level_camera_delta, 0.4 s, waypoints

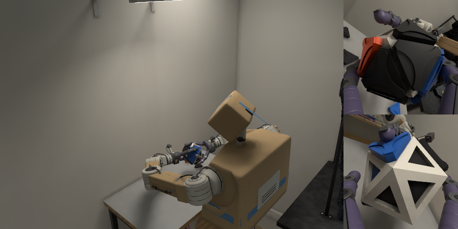R 84 849 1453, -88 14 -45, -46 -40 79, 126, tips 0 -75 146, 0 74 147. L 71 847 1447, 85 11 51, 41 -75 -52, 116, tips 0 66 148, 0 -66 148. Base. Camera 1020, -2 38 93, 100 5 0

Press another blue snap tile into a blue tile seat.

R572489536t500500500i500500500 L500499500500500500485t500468503i500545502 B500500500
